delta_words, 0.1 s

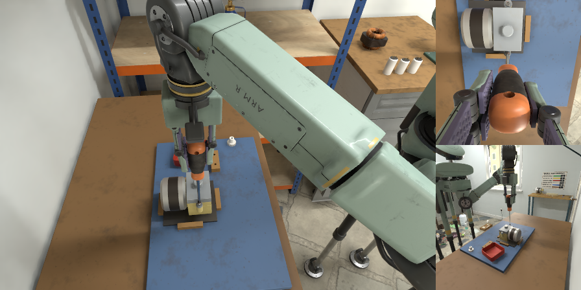R -39 379 330, 0 100 0, 99 1 11, 31. Camera 632, 0 73 69, 100 0 0

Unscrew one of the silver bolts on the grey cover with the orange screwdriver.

R right 1 down 2 away 1 ccw 24 close 11
